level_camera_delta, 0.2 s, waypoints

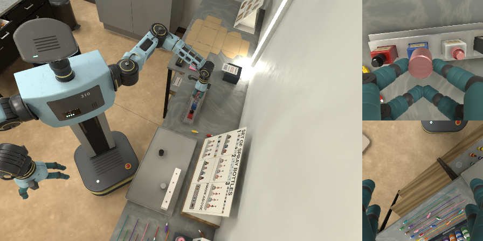R -369 799 190, 0 100 0, 85 0 52, 112, tips 19 -66 131, 19 66 131, -19 66 131, -19 -66 131. L 242 1046 800, -1 100 -1, 43 1 90, 22, tips 19 17 131, 19 -22 132, -19 -5 127, -19 6 127. Base. Camera 1198, 11 86 50, 99 -13 0

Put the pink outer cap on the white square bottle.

R500500500 L542514553501499498485t500482493i500531486m500512493r500486493 B500500500
